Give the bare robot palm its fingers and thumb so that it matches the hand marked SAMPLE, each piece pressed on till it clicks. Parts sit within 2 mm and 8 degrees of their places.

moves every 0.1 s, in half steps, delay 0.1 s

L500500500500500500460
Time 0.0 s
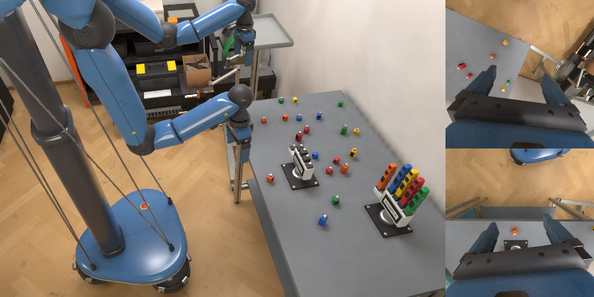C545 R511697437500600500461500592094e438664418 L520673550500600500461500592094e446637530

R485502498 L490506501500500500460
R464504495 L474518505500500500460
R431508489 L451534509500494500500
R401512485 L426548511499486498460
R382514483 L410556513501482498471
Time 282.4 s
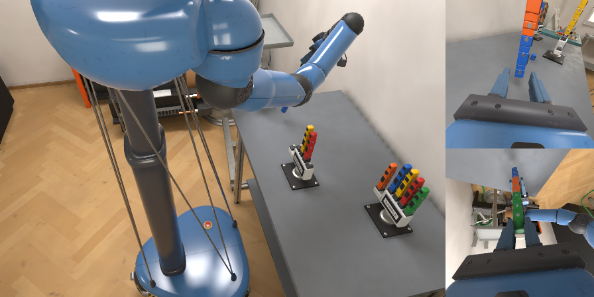C545 R578657521460581543426499433023e550633438 L565721536565521427426500433042e493670517

hold
B498500503
B491500510
B481501521
B471501533
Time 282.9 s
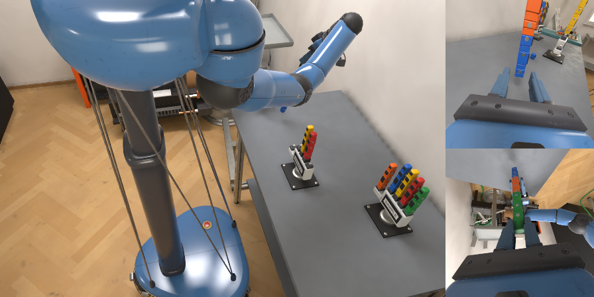C545 R575658523459581542427499431023e546633440 L561722537567521429427499432042e486669518

B462500543
B454500552
B447500560
B442499566
B438499571
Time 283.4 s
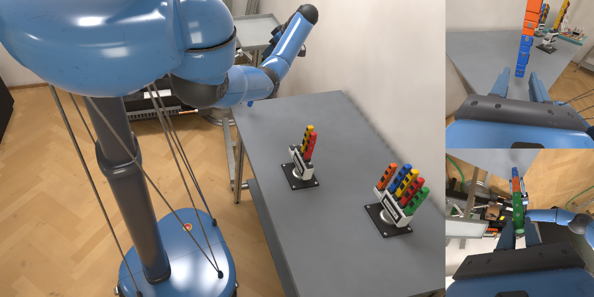C545 R530658536452581534442499419023e516633449 L513722547579521443442500419042e441669513

B435499575
B434498576
B433498576
B435499574
B439499570
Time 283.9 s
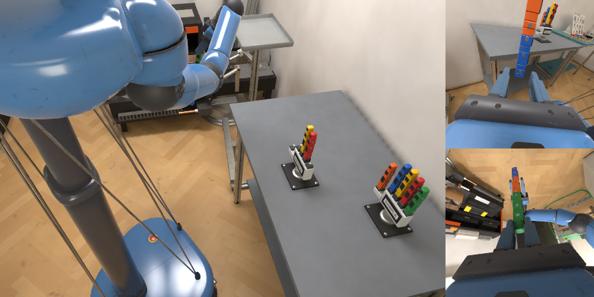C545 R461658538444581518468499405023e473633452 L442722544592521468467500405042e383669490

B444499565
B449500558
B456500550
B465500541
L504500501 B474501531
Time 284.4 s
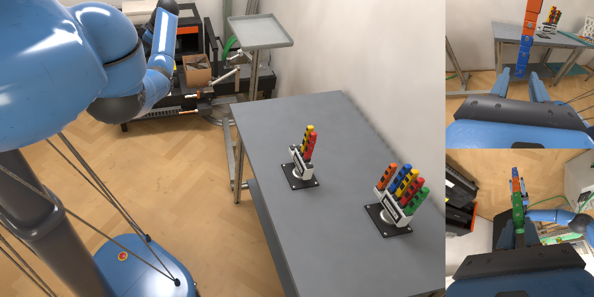C545 R409657525442581506490500401023e443633445 L389721527597521490490500401042e347670464

B483501520
hold
hold
hold
hold
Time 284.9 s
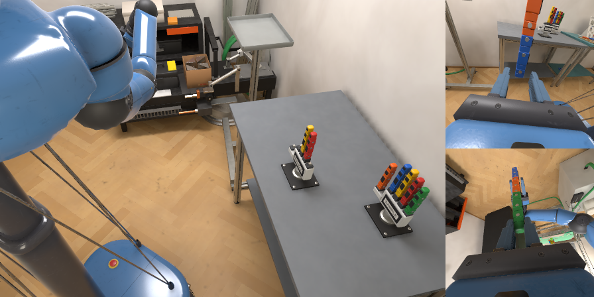C545 R399657522441581503495499400023e438633444 L379721523598521495494500400042e341670459

hold
hold
hold
hold
hold
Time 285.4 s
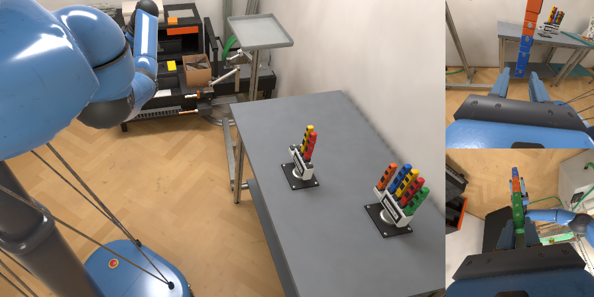C545 R399657521441581503495500400023e438633444 L379721522598521494494500400042e341670459

hold
hold
hold
hold
R499500498 L499502498
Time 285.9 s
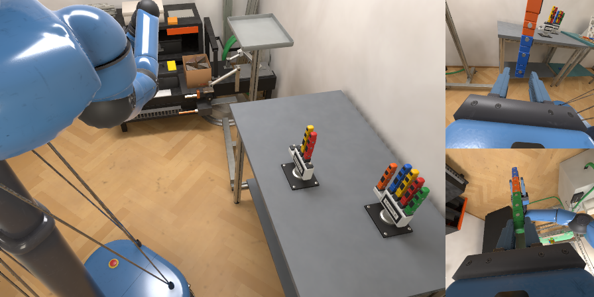C545 R400658522441581503495499400023e438633444 L379721523598521494494500400042e341670459

R500508500e500508500 L500508500e500508500
R500516500e500516500 L500514500e500518500
R500520500e500522500 L500520500e501524498
R500524500e500528500 L500526500e500528500
R499530498e500534500 L500532500e500536500
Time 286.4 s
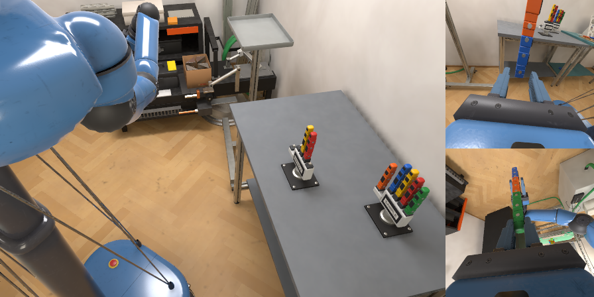C545 R400662522441581503495499400023e438638444 L379725523598521494494500400042e341674459

R499536498e500538500 L500538500e500540500
R500542500e500542500 L500544500e499540502
R500548500e499544498 L500550500e498538507
R502548499e499544498 L499548498e499538504
R502544499e500542500 L499544498e499538502
